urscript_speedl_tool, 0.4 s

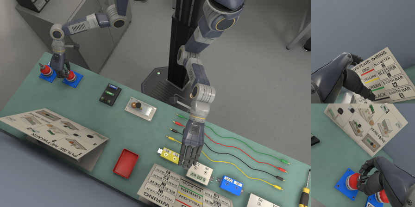R -519 1086 587, 0 100 1, -32 1 -95, 28, tips 15 26 124, 24 68 125, 6 68 125, -10 40 64, -21 39 59. L 96 858 114, -13 87 -48, 22 50 84, 96, tips 15 12 123, 21 -106 124, 4 -106 125, -13 -107 122, -28 -104 102. Base. Camera 1181, -2 94 34, 100 2 0

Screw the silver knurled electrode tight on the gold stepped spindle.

speedl(in_tool([-0.005, -0.001, 0.000, -0.01, -0.01, -1.66]), a=5) # right
rq_move(181) # right
set_thumb([0.000, 0.000, 0.000]) # right
set_index([0.000, 0.000, 0.000]) # right
set_middle([0.000, 0.000, 0.000]) # right
set_ring([0.000, 0.000, 0.003]) # right
set_little([0.000, 0.000, 0.000]) # right
speedl(in_tool([0.002, 0.000, 0.000, 0.00, 0.00, 0.00]), a=5) # left
rq_move(0) # left
set_thumb([0.000, 0.000, 0.000]) # left
set_index([0.000, 0.000, 0.000]) # left
set_middle([0.000, 0.000, 0.000]) # left
set_ring([0.000, 0.000, 0.000]) # left
set_little([0.000, 0.000, 0.000]) # left
set_base([0.000, 0.000, 0.000])
